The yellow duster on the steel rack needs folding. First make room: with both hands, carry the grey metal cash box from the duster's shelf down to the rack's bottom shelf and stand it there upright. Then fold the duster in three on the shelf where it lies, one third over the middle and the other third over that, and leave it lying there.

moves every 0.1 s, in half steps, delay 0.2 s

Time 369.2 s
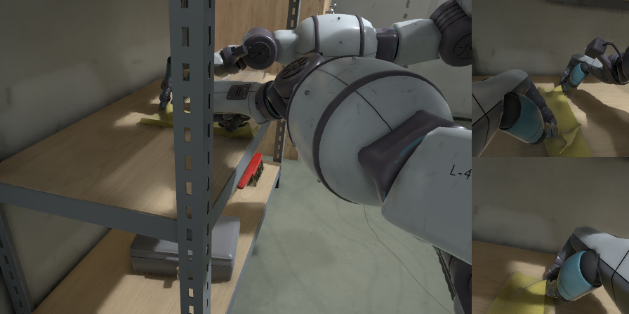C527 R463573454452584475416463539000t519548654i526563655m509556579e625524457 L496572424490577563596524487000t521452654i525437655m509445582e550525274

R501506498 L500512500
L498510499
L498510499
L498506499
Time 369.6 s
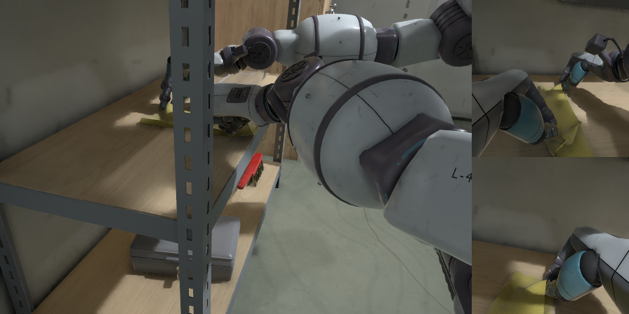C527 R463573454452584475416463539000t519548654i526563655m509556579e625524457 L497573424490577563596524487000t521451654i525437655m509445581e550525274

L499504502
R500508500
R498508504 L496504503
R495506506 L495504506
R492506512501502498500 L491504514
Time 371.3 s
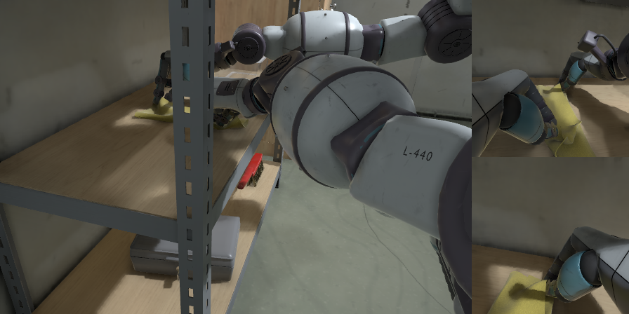C527 R458573464453585478417465542000t519548654i526563655m509556579e619523460 L491573434490577563596524487000t521451654i525437655m509445581e548527285

R497506525 L496504522
R497506525501502498500 L498504523
R498506523 L498504523
R499506521501502498500 L498504523
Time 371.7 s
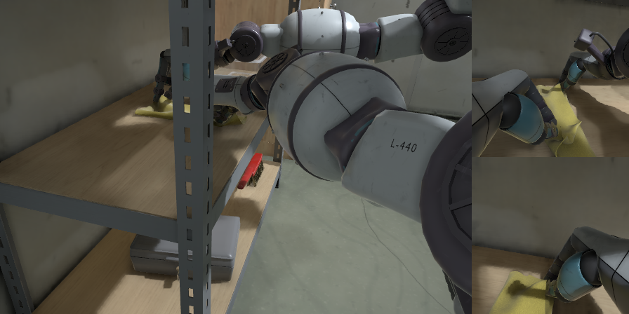C527 R457573469453586479417466544000t519548654i526563655m509556579e617523462 L490573439490577563596524487000t521451654i525437655m509445581e547527289

R498506523501502498500 L495504524
R498506523501504498500 L495504524
R496506522 L496504522
R496506522502502496500 L498504523
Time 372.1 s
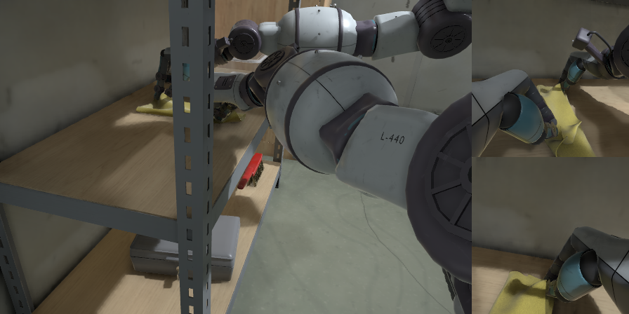C527 R456573474454587480417466545000t519548654i526563655m509556579e616522464 L490573444490577563596524487000t521451654i525437655m509445581e547528295

R498506523 L499504521
R499506520501502498500 L498504517
R500506513 L498504513
hold
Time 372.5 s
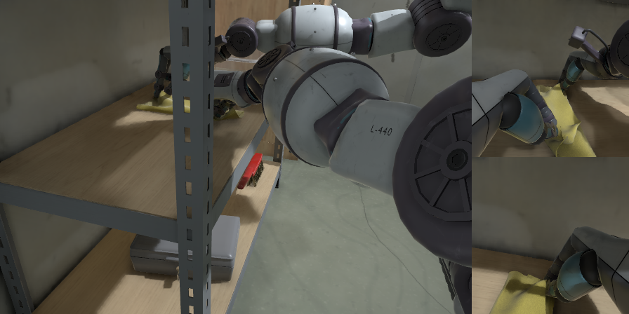C527 R455573478455587481417467546000t519548654i526563655m509556579e614521465 L489573448490577563596524487000t521451654i525437655m509445581e547528299

hold
hold
hold
hold
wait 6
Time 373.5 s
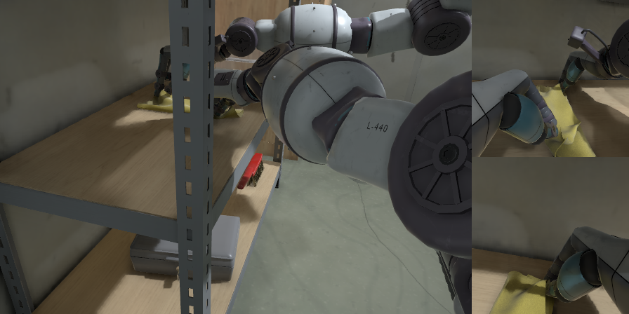C527 R455573479455587482418467546000t519548654i526563655m509556579e614521466 L489573449490577563596524487000t521451654i525437655m509445581e547528300

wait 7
R501498503502500501500
R502496505504502502500
R502496505t504515495i502489496m500499503
Rt503503498i499504500m500498509
Rt503495499i498513501m500500510
Rt503494499i497514501m500499510
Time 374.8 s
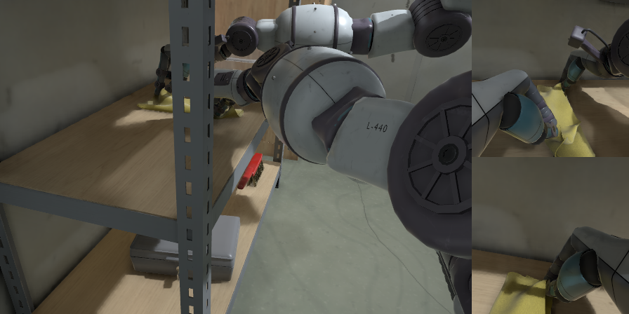C527 R456572480454587483418466546000t519547654i526564655m509556580e615521464 L489573449490577563596524487000t521451654i525437655m509445581e547528300

Rt502493500i498510499m500500507
Rt501497500i500502499
Rt500499500i500498499
Rt500497500i500501500
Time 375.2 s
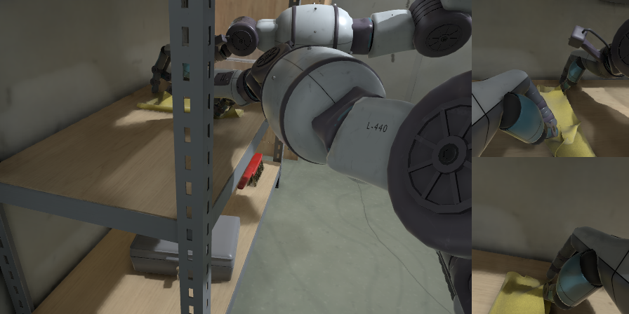C527 R456573480454587484418466546003t521542653i524576655m509554592e615521465 L489573450490577563596524487000t521451654i525437655m509445581e547528300

R498498504
R497496507i500503500
R498496514t500496500i500504500
R501498516i499503500
R506498520
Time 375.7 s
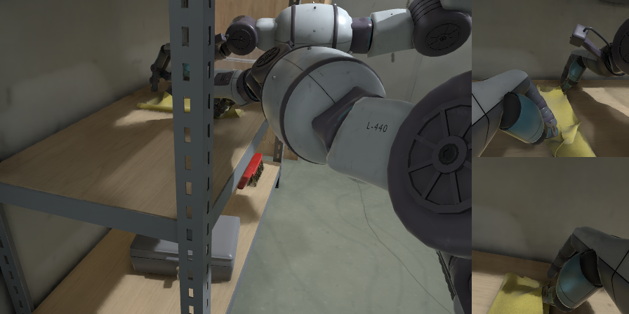C527 R455572482454587484418466546008t521538653i524578654m509555593e614520466 L489573450490577563596524487000t521451654i525437655m509445581e547528300

R511498523
R516494526
R522490524498500499500
R528480516493498497500
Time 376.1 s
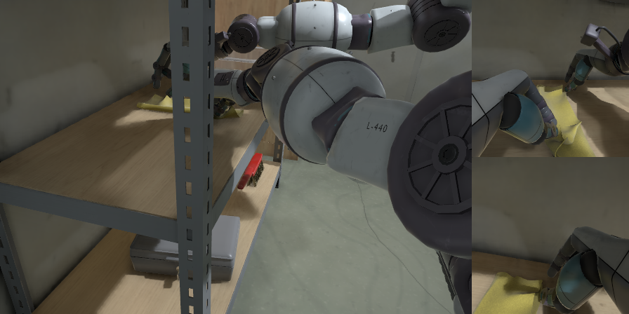C527 R457571486454587484418466546011t521536653i523580654m509555593e615519468 L489573450490577563596524487000t521451654i525437655m509445581e547528300

R532474507490496493500
R521480501491498496500
R509492500
hold
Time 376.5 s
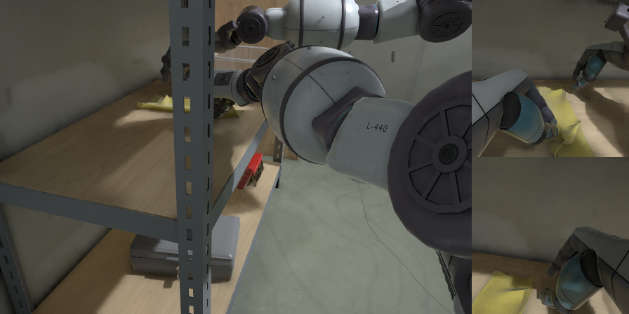C527 R463567488457588479417470547011t521536653i523580654m509555593e620514475 L489573450490577563596524487000t521451654i525437655m509445581e547528300

R499500502
hold
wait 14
R508500493499500497500t500498500i500503500
R519498487495498496500t500497500
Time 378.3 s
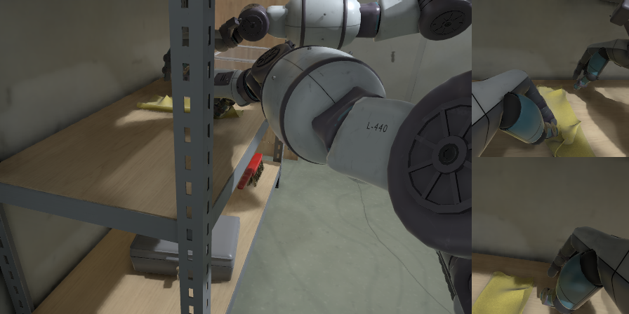C527 R463567488457587478417471547011t521536653i523580654m509555593e621513477 L489573450490577563596524487000t521451654i525436655m509445581e547528300

R534496476490498493500t500494500i499506500
R545494471486498493500t500497500i499503500
R551492463484498492500t500495500i499505500
R553494463483498490500t500498500i500502500
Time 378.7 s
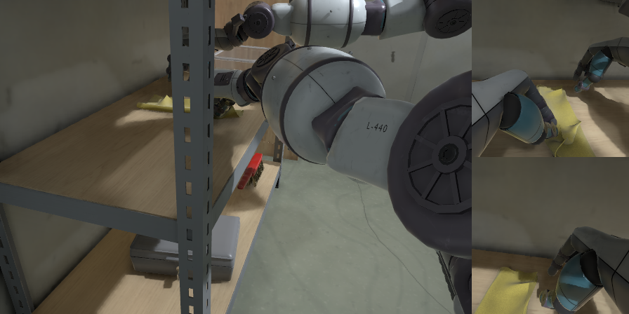C527 R468566485460588474416476548018t521532653i523584654m509555593e624512478 L489573450490577563596524487000t521451654i525436655m509445581e547528300

R553496463483496490500t500495500i499505500
R551496463485496490500t500498500i499502500
R552500461485498490500t500495500i499505500
R551502458485498490500t501498500i500502500
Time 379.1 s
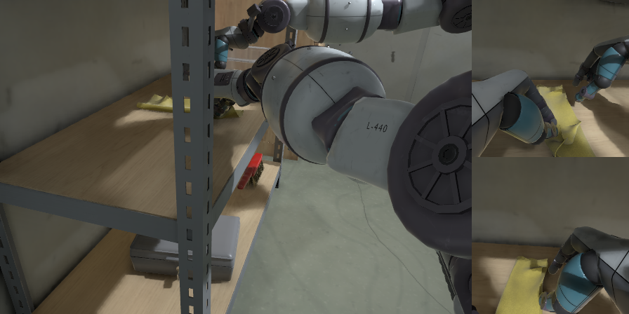C527 R481565476467587462413488549024t521527653i522589655m509555593e636508481 L489573450490577563596524487000t521451654i525436655m509445581e547528300

R550504460485496490500t500495500i499505500
R550506460484496492500t500493500i499506500
R550506460484498492500i500505500
R548504461486498491500i500503500
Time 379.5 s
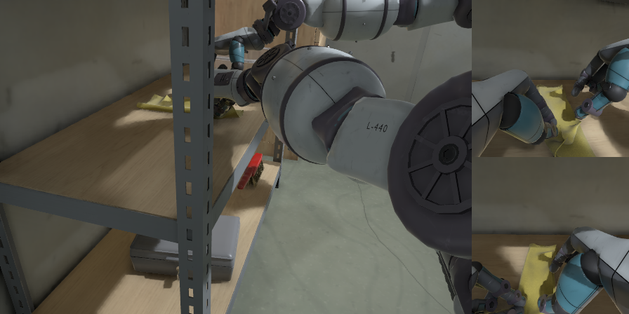C527 R492565467473584453412498548032t521522653i521594655m509555593e644505482 L489573450490577563596524487000t521451654i525436655m509445581e547528300

R537504469490498493500
R526504479491498496500
R511502490
hold
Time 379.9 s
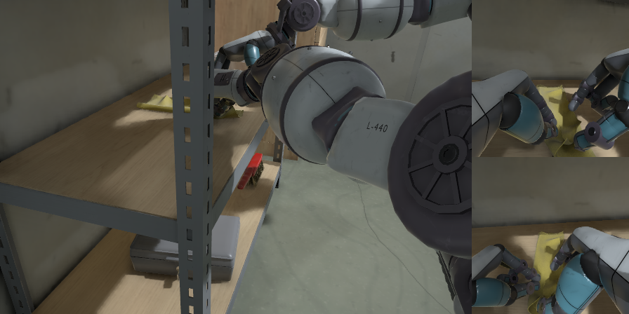C527 R500566460476581447412506548037t521519653i521597655m509555593e649503482 L489573450490577563596524487000t521451654i525436655m509445581e547528300

hold
hold
hold
hold
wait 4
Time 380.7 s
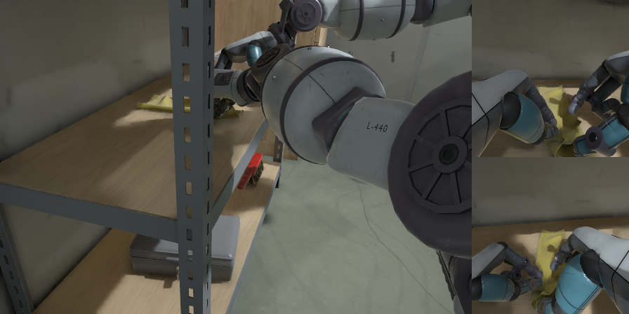C527 R501566460477581446412507547037t521519653i521597655m509555593e650503482 L489573450490577563596524487000t521451654i525436655m509445581e547528300

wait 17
L500498500
L498494499500498500500
L495488502
L491484505
L482486509
L476492513
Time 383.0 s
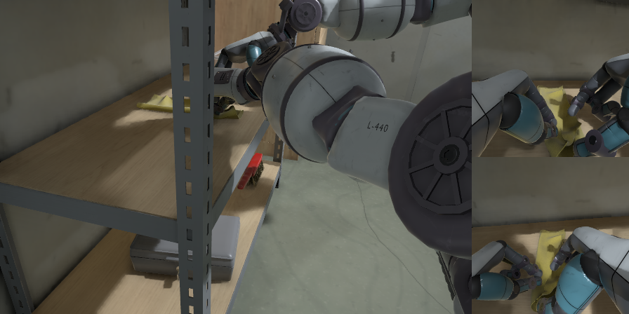C527 R501566460477581446412507547037t521519653i521597655m509555593e650503482 L488571450489577563596524488000t521451654i525436655m509445581e547528301

L472498516e478492518
L472502516
L476510513
L480512510t501497499i500499500m500501504
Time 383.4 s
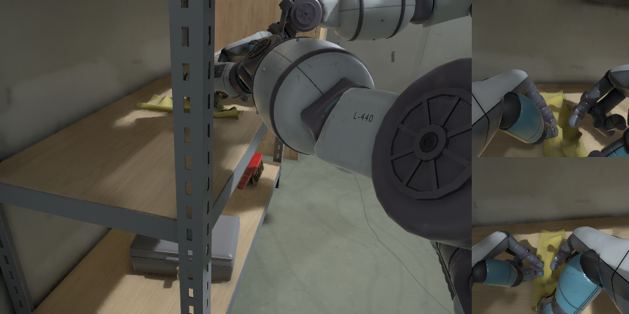C527 R501566460477581446412507547037t521519653i521597655m509555593e650503482 L484570452489577563596524488000t521451654i525436655m509445581e544527303

L487514505t501498499m500501507
L495512502t501493498i502508498
Lt501492498i502511497m500499500
Lt501492498m500500497
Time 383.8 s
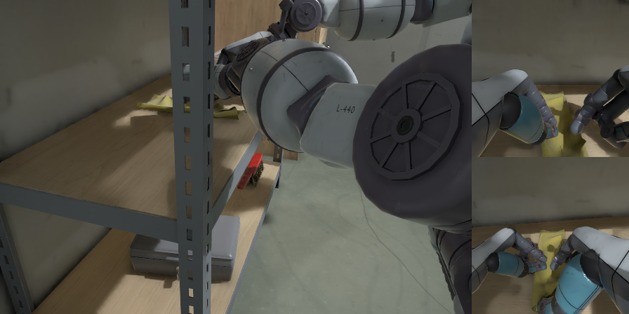C527 R501566460477581446412507547037t521519653i521597655m509555593e650503482 L479573454489577563596524488000t521451653i525434655m509446586e542527306

Lm500500496
Lm500500496
hold
L500502500m500499498
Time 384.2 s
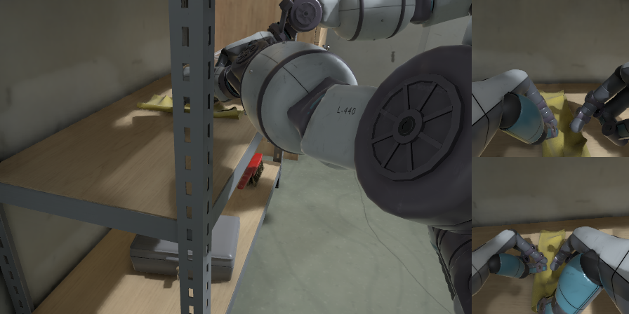C527 R501566460477581446412507547037t521519653i521597655m509555593e650502482 L479573454489577563596524488000t521452654i526437655m509446584e542527306

L499506502
hold
hold
hold
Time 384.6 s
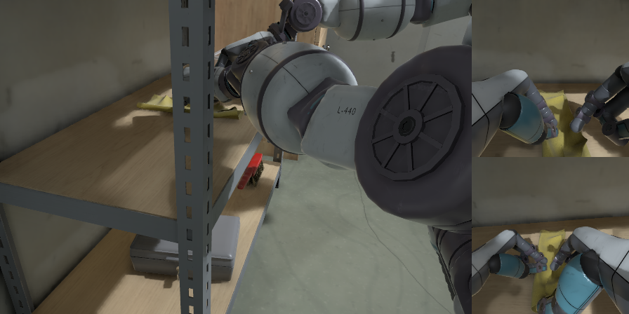C527 R501566460477581446412507547037t521519653i521597655m509555593e650502482 L479573454489577563596524488000t521452654i526437655m509445581e542527307

L500506500
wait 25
R501502498t500501500
R502510492
R502520483
R502522481
R501520485
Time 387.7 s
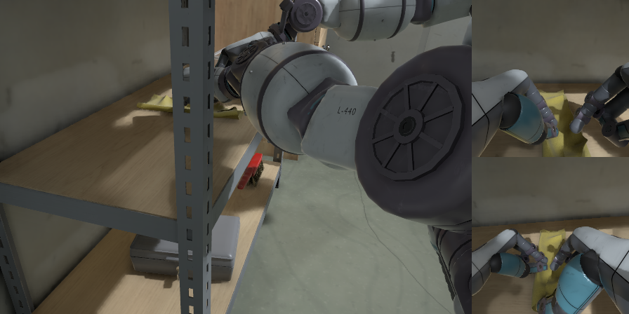C527 R501566459477581446412507547036t521519653i521597655m509555593e650503482 L479573454489576564596524488000t521452654i526437655m509445581e543527307

R499518493
R499518497
R500514500
R500512500
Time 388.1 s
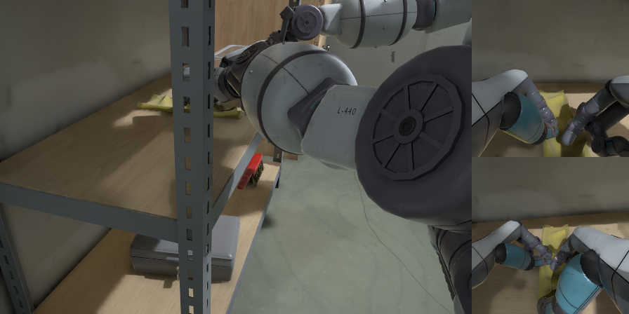C527 R501571456477581446412507547036t521519653i521597655m509555593e650505479 L479573454489576564596524488000t521452654i526437655m509445581e543527307

hold
hold
hold
hold
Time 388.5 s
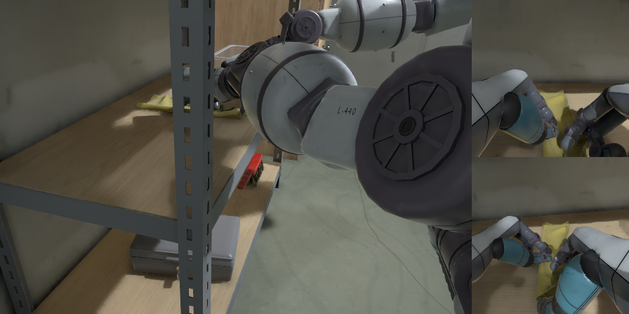C527 R501573456477581446412507547036t521519653i521597655m509555593e649506478 L479573454489576564596524488000t521452654i526437655m509445581e543527307

R500502500
R500504500
hold
R499504502
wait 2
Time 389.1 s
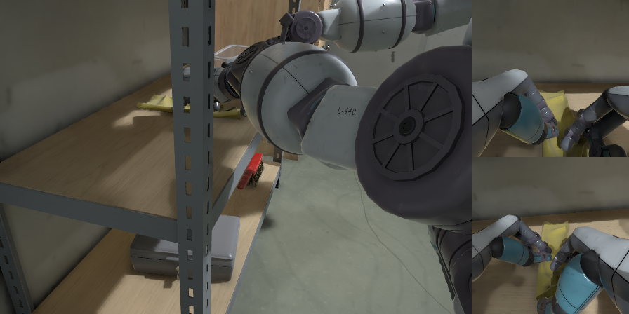C527 R501573456477581446412507547036t521519653i521597655m509555593e649506478 L479573454489576564596524488000t521452654i526437655m509445581e543527307

R500502500
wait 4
R505502503i500499500
R512502503
R515502505
R513502504
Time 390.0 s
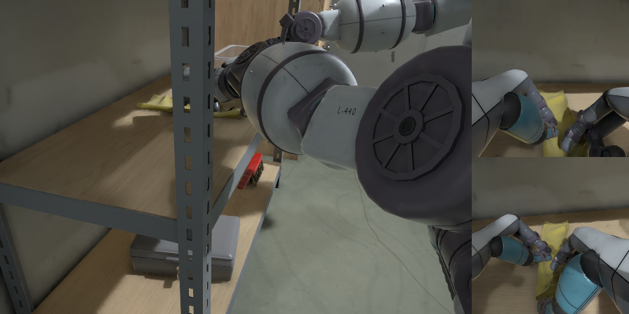C527 R501574456477581446412507547036t521519653i521597655m509555593e649506478 L479573454489576564596524488000t521452654i526437655m509445581e543527307

R513504506
R513504506
R513502504
R513502504499502497500
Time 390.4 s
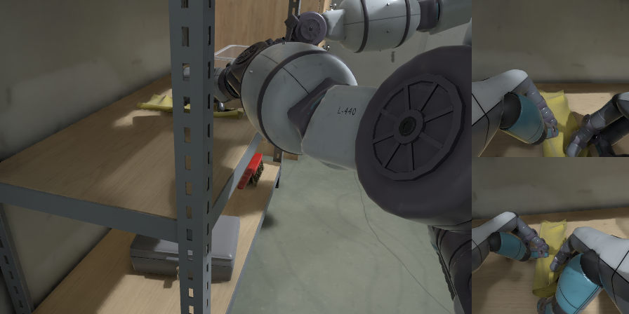C527 R504574457477581446412506547036t521519653i522597655m509555593e652504479 L479573454489576564596524488000t521452654i526437655m509445581e543527307

R513504504
R513504504i499500500
hold
hold
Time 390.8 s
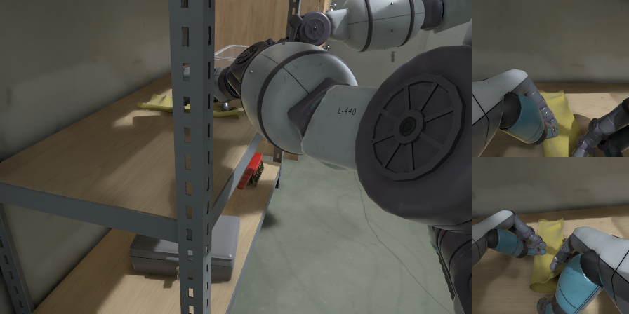C527 R507574458477581446412507548036t521519653i522597655m509555593e654503479 L479573454489576564596524488000t521452654i526437655m509445581e543527307

hold
hold
Ri498499500
hold
hold
hold
hold
Ri499499499
hold
hold
Ri499499500
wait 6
Ri500498500
hold
hold
hold
Ri499499501
hold
hold
hold
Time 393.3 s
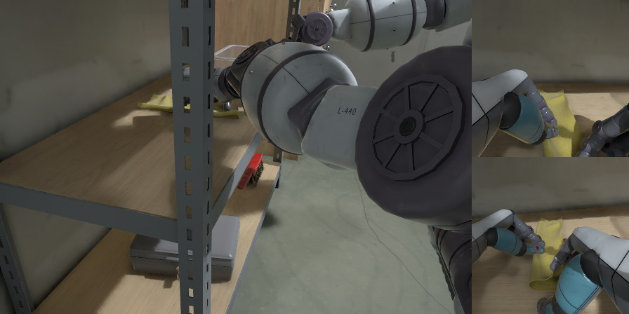C527 R508574459477581446412507548036t521519653i521596655m509555593e655502480 L479573454489576564596524488000t521452654i526437655m509445581e543527307

hold
Ri499499499
hold
hold
Ri500499499
hold
hold
hold
Ri499499500
Ri499499501
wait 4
R503504499
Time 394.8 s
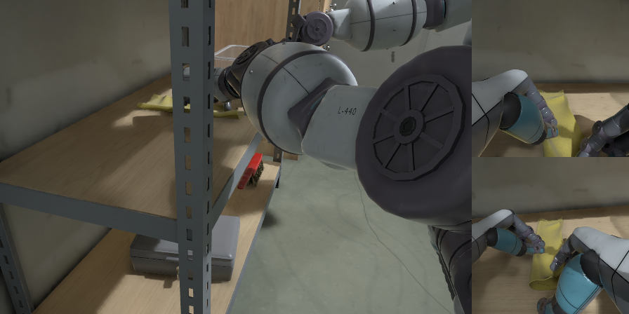C527 R508574458477581446412507548036t521519653i521596655m509555593e655502480 L479573454489576564596524488000t521452654i526437655m509445581e543527307

R508504502
R512502503
R515502505
R515504505
R513504504
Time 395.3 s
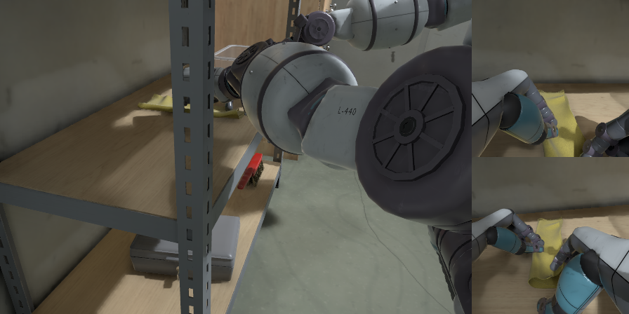C527 R510574459477581446412507548036t521519653i521597655m509555593e656501480 L479573454489576564596524488000t521452654i526437655m509445581e543527307

R513504504i499499499
R514504507i500499499
R513504506
R507502503
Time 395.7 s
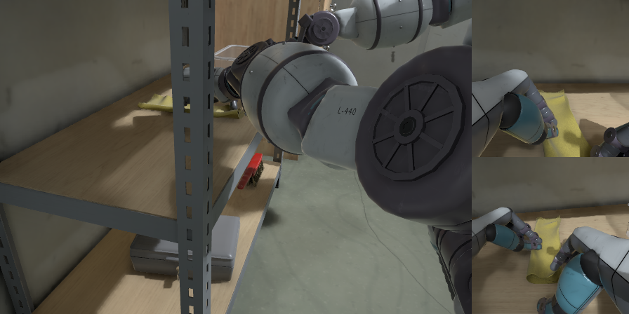C527 R513574460477581446412507548036t521519653i521597654m509555593e659499481 L479573454489576564596524488000t521452654i526437655m509445581e543527307

hold
Ri499498500
hold
hold
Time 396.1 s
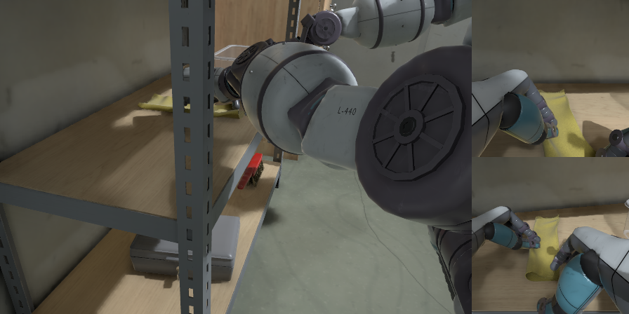C527 R514574461477581446412507548036t521519653i521597654m509555593e660498482 L479573454489576564596524488000t521452654i526437655m509445581e543527307

hold
hold
hold
hold
Ri500498500
hold
hold
hold
hold
hold
hold
Ri500498501
hold
hold
hold
hold
Ri499499499
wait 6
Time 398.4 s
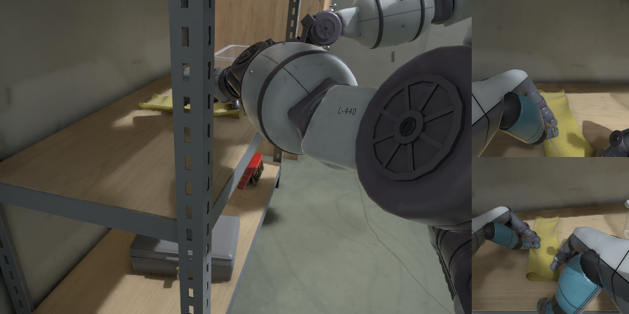C527 R514574461477581446412507548036t521519653i522597654m509555593e660498482 L479573454489576564596524488000t521452654i526437655m509445581e543527307

hold
hold
hold
hold
hold
Ri500499500
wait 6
Ri500499499
hold
hold
R505502503
R510502507i499499500
R512502508i499499501
R511502510
R511502510
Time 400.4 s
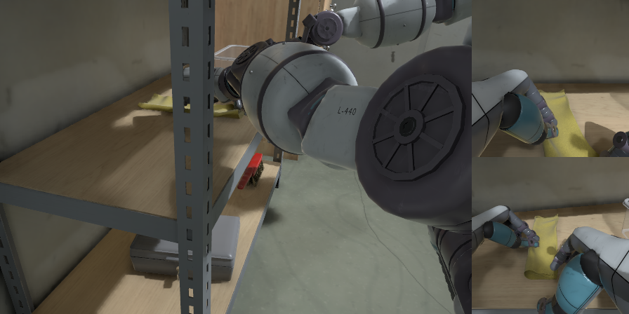C527 R515574461477581446412507548036t521519653i521597654m509555593e660497482 L479573454489576564596524488000t521452654i526437655m509445581e543527307

R511502510
hold
R504502502
hold
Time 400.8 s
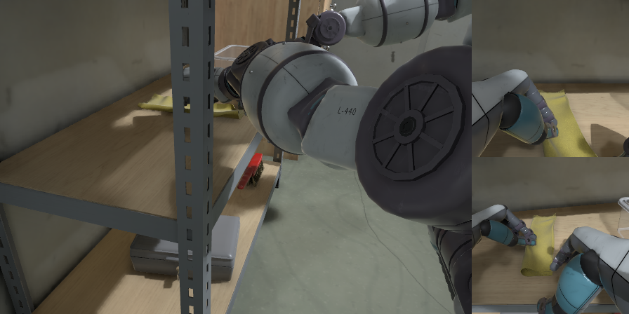C527 R517574463477581446412507548036t521519653i521596655m509555593e662495484 L479573454489576564596524488000t521452654i526437655m509445581e543527307

hold
hold
hold
Ri500501500
hold
hold
hold
Ri500501499
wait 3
R503494504
R504488506
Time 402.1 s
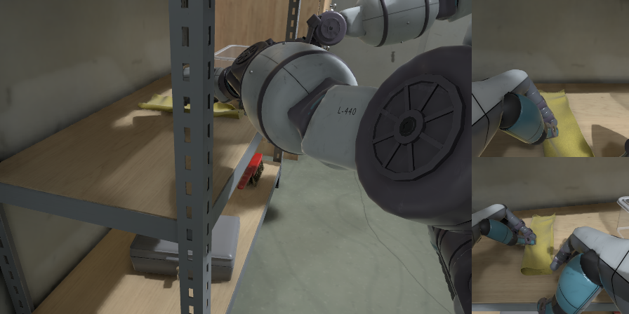C527 R517574463477581446412507548036t521519653i521597654m509555593e662495484 L479573454489576564596524488000t521452654i526437655m509445581e543527307

R505478509i500500501
R503470508
R500466509
R500470509i500499500
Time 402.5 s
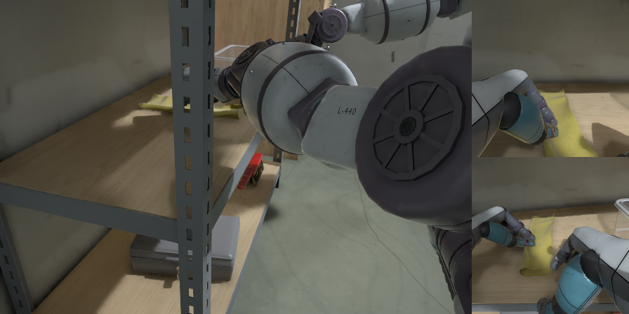C527 R518571465477581446412507548036t521519653i521598654m509555593e664492486 L479573454489576564596524488000t521452654i526437655m509445581e543527307

R499480506
hold
hold
hold
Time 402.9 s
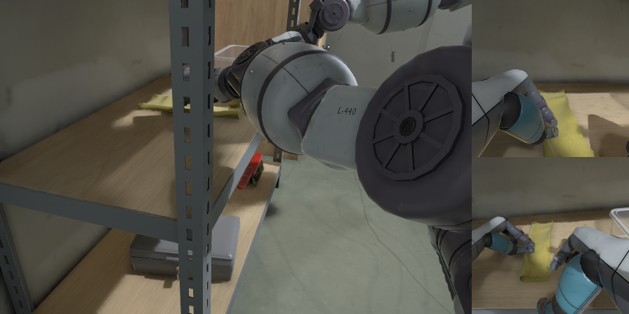C527 R518565466477581446412507548036t521519653i521597655m509555593e664490488 L479573454489576564596524488000t521452654i526437655m509445581e543527307

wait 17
R502500501 L500498500
R504498502 L501490498
R507494503 L506478492498502499500t501495498i500503499m500501502
R510492503 L511468486497502496500t501495499i500501500m500500507
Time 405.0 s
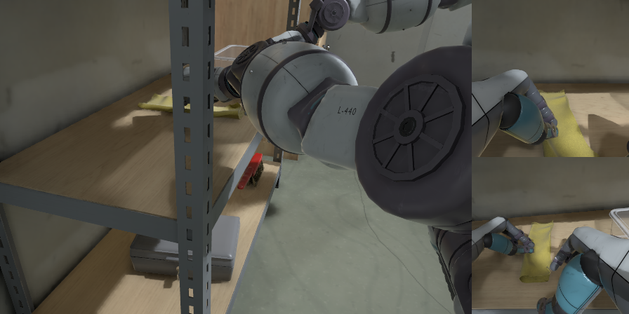C527 R518565466477581446412508548036t521519653i521597655m509555593e664490488 L480573454489577563596524488000t521452654i526437655m509445581e543527306

R512492503 L516468477496502494500t501499499i499494501m500502510
R512494503 L519472469495504493500t501496499i499498500m500500509e478490463
R512494503 L523476467495504493500t501501499i499496500e474488461
R511494501 L525478467493504492500t501501500i500499500e480488464
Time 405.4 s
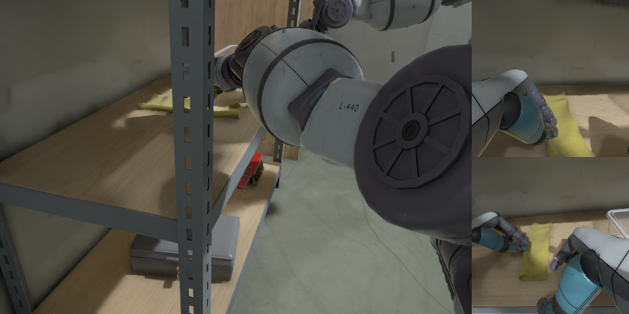C527 R520564467477581446412507548036t521519653i521597655m509555593e666488488 L482567450492578562597521486000t521451654i525434655m509446589e541526303

R510494503 L531484468493506492500t501504500i500495500e490492466
R510494503 L533486469492506494500t500502500i500498500e491492467
R509494504 L533492469494504495500t500504500i499495500e493494468
R508494502 L531492473495504493500t500501500i499499500
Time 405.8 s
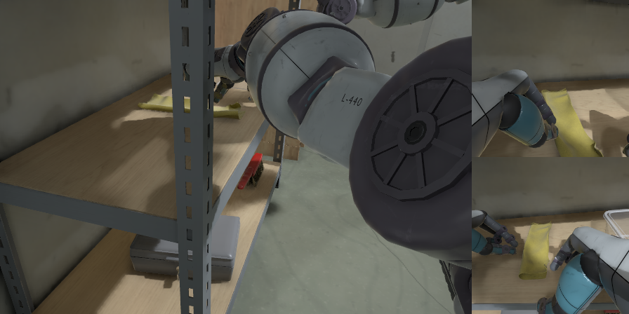C527 R523563467477581446412507548036t521519653i521597655m509555593e668485489 L488563444498581559597515482000t521453653i525431655m509445593e538524295

R506498501 L526494479494504495500t500504500i499496500
R504498500 L518494486495504496500t500507500i499494500
L510498494t500510500i499490500
Lt500511500i499489500
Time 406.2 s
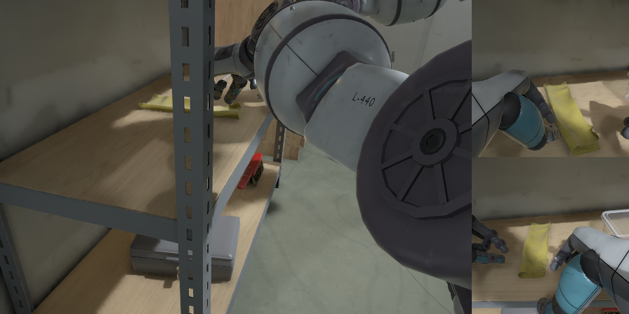C527 R524562468477581446412507548036t521519653i521597655m509555593e669483490 L495561438503583555597511479002t521458653i524426655m509445593e537523289

Lt500511500i499489500
hold
hold
hold
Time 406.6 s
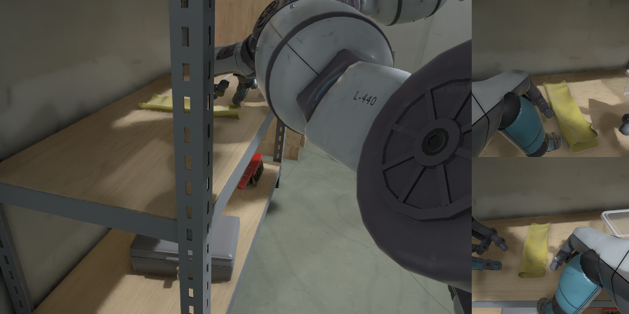C527 R524561468477581446412508548036t521519653i521597655m509555593e669483490 L495561438504583555597510478019t521469653i523414655m509445593e537523288

R507498503t500498501i500502500 L508496493
R514494507498500499500t500495501i500504500 L519492485500500496500
R524486509495500496500t500496500i500504500 L534486472499502493500t500504500i499497499
R531482510494500495500 L543482461500504491500t500501500i499500499e505492458
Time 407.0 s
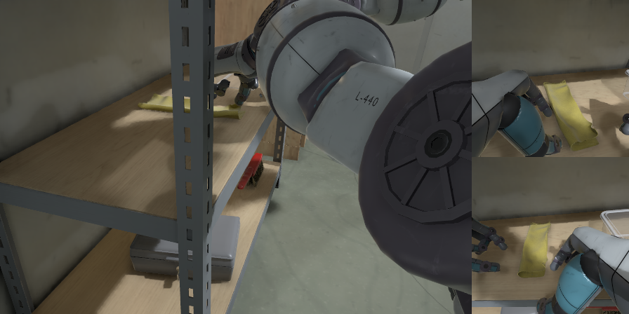C527 R526561468477581445412508548039t521517653i521598655m509555593e670481491 L497561437504583555597509478023t521472653i522412655m509445593e538523287

R534482512495502493500 L550480455499504488500t500504500i499497500e503490453
R538482514495502493500 L550478455499504488500t501501500e505492453
R538482514495502493500 L552476456499504488500t500505500i499495500e508492455
R535480515494502495500 L552478456499504488500t500501500i500499500e508490455
